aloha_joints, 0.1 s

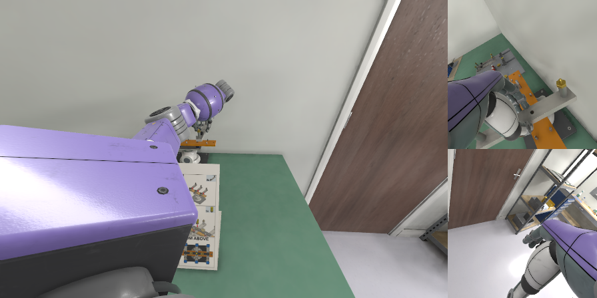R joints 25 133 37 110 119 -71 43, 423 -223 475, 0 0 -100, 100 0 0, 96, tips 15 -12 123, 21 106 124, 4 106 125, -13 107 122. L joints 94 75 -51 53 36 -110 113, 345 734 211, 7 13 -99, 83 -55 -1, 21, tips 16 -30 124, 24 -65 125, 7 -65 125, -10 -43 56. Torso joints 432. Base. Head 63 32. Camera 128 80 517, 39 76 -52, 89 -45 0
[1.645, 1.316, -0.897, 0.922, 0.632, -1.926, 1.970, 0.22, 0.016, -0.030, 0.124, 0.024, -0.065, 0.125, 0.007, -0.065, 0.125, -0.010, -0.043, 0.056, 0.431, 2.328, 0.648, 1.925, 2.071, -1.239, 0.744, 1.00, 0.015, -0.012, 0.123, 0.021, 0.106, 0.124, 0.004, 0.106, 0.125, -0.013, 0.107, 0.122, 0.432, 0.000, 0.000, 0.000, 1.101, 0.550]

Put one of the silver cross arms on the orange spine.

[1.664, 1.215, -0.902, 0.776, 0.568, -1.879, 1.990, 0.06, 0.018, -0.049, 0.117, 0.023, -0.056, 0.122, 0.005, -0.057, 0.121, -0.010, -0.043, 0.056, 0.432, 2.327, 0.648, 1.925, 2.072, -1.240, 0.744, 1.00, 0.015, -0.012, 0.123, 0.021, 0.106, 0.124, 0.004, 0.106, 0.125, -0.013, 0.107, 0.122, 0.432, 0.000, 0.000, 0.000, 1.099, 0.550]
